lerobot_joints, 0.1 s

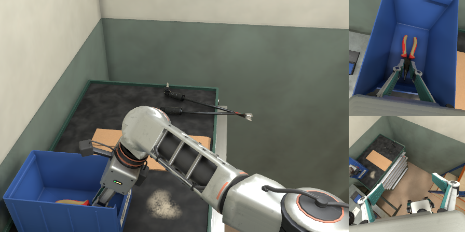R joints 151 -10 -93 61 -107 122 -152, 459 99 474, 57 -5 -82, -2 -100 4, 144. L joints 95 44 -100 43 -126 80 25, 757 646 44, 34 33 -88, 70 -71 0, 18. Torso joints 312. Camera 185 873 732, 63 -49 -60, -62 -79 0
{"right_j1.pos": 151.0, "right_j2.pos": -10.0, "right_j3.pos": -93.2, "right_j4.pos": 60.6, "right_j5.pos": -106.8, "right_j6.pos": 121.7, "right_j7.pos": -151.5, "right_grip.pos": 100, "left_j1.pos": 95.1, "left_j2.pos": 44.2, "left_j3.pos": -100.4, "left_j4.pos": 43.2, "left_j5.pos": -125.8, "left_j6.pos": 79.9, "left_j7.pos": 24.8, "left_grip.pos": 13, "t1.pos": 311.9}

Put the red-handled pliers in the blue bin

{"right_j1.pos": 151.0, "right_j2.pos": -10.0, "right_j3.pos": -93.2, "right_j4.pos": 60.6, "right_j5.pos": -106.8, "right_j6.pos": 121.7, "right_j7.pos": -151.5, "right_grip.pos": 100, "left_j1.pos": 94.1, "left_j2.pos": 44.4, "left_j3.pos": -100.1, "left_j4.pos": 43.7, "left_j5.pos": -125.6, "left_j6.pos": 79.0, "left_j7.pos": 25.7, "left_grip.pos": 0, "t1.pos": 311.9}
